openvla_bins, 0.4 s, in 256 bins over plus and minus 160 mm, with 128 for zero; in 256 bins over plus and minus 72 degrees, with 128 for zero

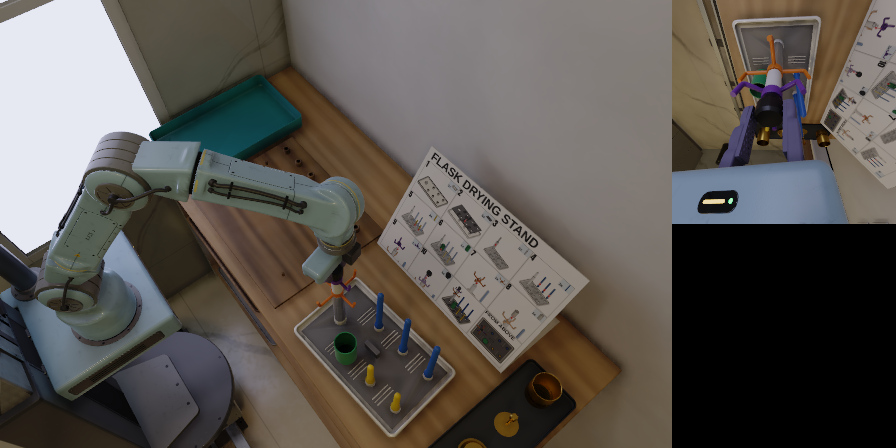R 6 76 999, 5 53 84, 61 -69 40, 30. Base. Camera 1145, -5 -54 -84

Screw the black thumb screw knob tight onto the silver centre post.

132 135 123 132 173 199 1 128 128 128
